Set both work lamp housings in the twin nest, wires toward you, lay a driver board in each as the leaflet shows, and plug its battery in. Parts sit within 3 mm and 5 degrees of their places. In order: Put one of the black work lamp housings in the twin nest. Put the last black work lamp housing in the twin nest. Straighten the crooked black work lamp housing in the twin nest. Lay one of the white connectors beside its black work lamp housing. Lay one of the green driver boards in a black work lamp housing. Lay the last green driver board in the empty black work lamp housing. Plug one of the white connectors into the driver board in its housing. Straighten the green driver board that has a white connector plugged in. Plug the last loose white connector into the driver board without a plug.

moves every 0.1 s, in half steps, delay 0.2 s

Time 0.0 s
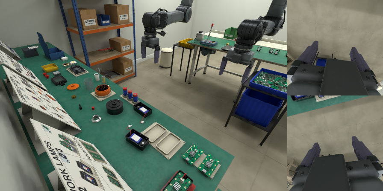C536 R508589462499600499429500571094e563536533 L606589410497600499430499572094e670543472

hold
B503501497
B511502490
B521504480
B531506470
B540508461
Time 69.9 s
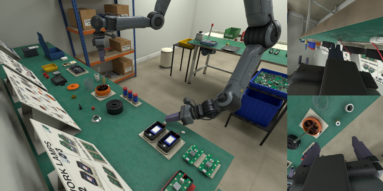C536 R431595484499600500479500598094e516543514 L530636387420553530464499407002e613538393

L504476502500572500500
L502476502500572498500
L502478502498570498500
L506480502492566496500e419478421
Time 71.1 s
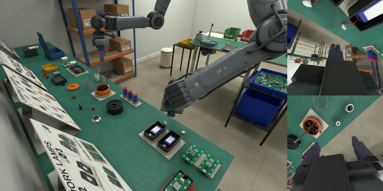C536 R431595484498600500479500598094e516543514 L534626390510586550404496527002e586529349

L506522504449532528500
L504522502449528532500
L504520500453526530500
L504516500461520525500
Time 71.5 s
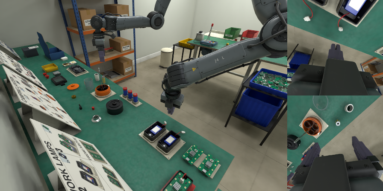C536 R431595484499600500479500598094e516543514 L535630391500599512415494553002e592527350

L502512500467516521500
L502512498469516521500
L498512496471512521500
L498512492471508521500
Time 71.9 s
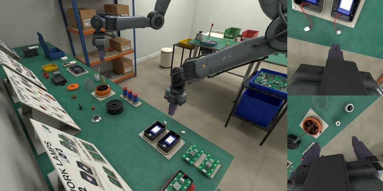C536 R431595484499600500479500598094e516543514 L536633392483598486425496566002e594525348

L494510492471506523500
L494510492471506525500
L492512490467504529500
L487514486463500535500
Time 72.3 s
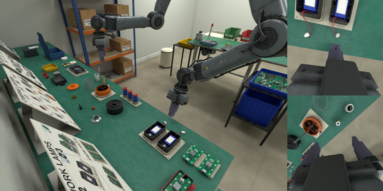C536 R431595484498600500479500598094e516543514 L536636391466589468429499570002e586531352

L486512489463500537500
L484508487461500539500e506552614
L481506485459500540500e523546631
L486504489463500535500e523534635
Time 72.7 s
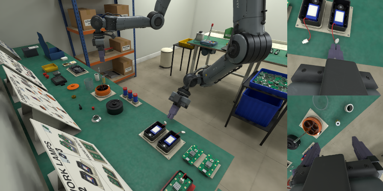C536 R431595484499600500479500598094e516543514 L533639388445565447429498571002e583543372

L492506490469500529500e509522632
L498508492479500519500e496512610
L502508498e496504564
L504506500e499500526
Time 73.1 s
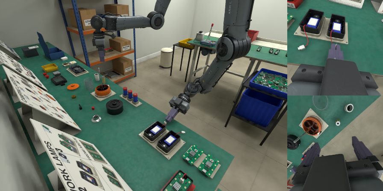C536 R431595484499600500479500598094e516543514 L531641387434539435430499571002e585548399

L502504498498502500500e498502508
hold
L500500500500500500500
hold
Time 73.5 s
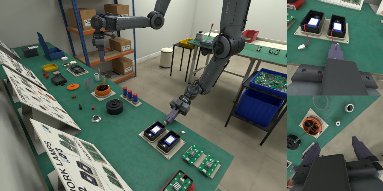C536 R431595484499600500479500598094e516543514 L531642386434538435430500572002e585549403

hold
hold
L500500500500500500523
hold
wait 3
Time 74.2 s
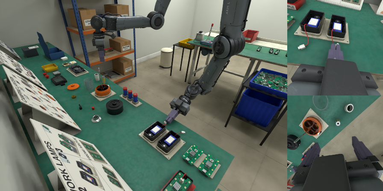C536 R431595484499600500479500598094e516543514 L532642386434538435430499571007e585549402

hold
hold
L502496504
L504490506502500498500
L504490504510498492500
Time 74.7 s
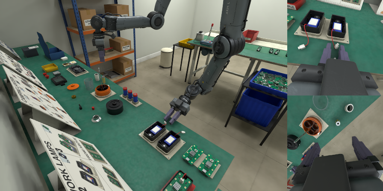C536 R431595484499600500479500598094e516543514 L532642386434538435430499571025e585549402

L502490500517498483500
L500488500521498479500
L494490500529498473500
L490490500537498467500
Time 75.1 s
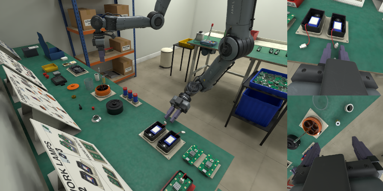C536 R431595484499600500479500598094e516543514 L532639387439549439429499570025e590546386

L488488496539498467500
L490488498537498469500
L492490502533498471500
L492490502531498473500
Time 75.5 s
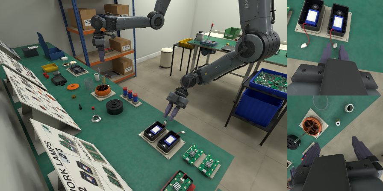C536 R431595484498600500479500598094e516543514 L530636387455577455427498569025e593537364

L492490500529498473500e539472477
L494490498527498475500e548486508
L496492500527498477500e543498528
L498494498519498483500
